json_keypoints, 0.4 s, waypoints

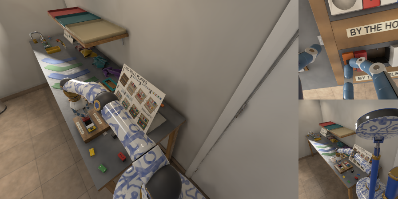R 698 89 59, 1 0 -100, -77 64 -1, 38, tips 0 -63 147, 8 7 147, -7 4 145. Base. Head -39 45. Camera 2 99 743, 55 -44 -70, -63 -78 0
{"arm": {"points": [696.9, 88.7, 179.1, 720.7, 70.0, 59.4, 675.9, 107.3, 58.8], "thumb": [0.0, -62.9, 146.7], "index": [7.8, 6.8, 146.6], "middle": [-6.7, 4.5, 145.2]}, "base": [0.0, 0.0, 0.000], "head": [-0.677, 0.782]}

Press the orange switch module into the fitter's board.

{"arm": {"points": [694.7, 90.2, 191.6, 721.5, 67.8, 71.9, 670.0, 112.2, 71.4], "thumb": [0.0, -63.0, 146.6], "index": [3.2, 6.8, 145.5], "middle": [-20.7, 12.7, 151.1]}, "base": [0.0, 0.2, 0.001]}
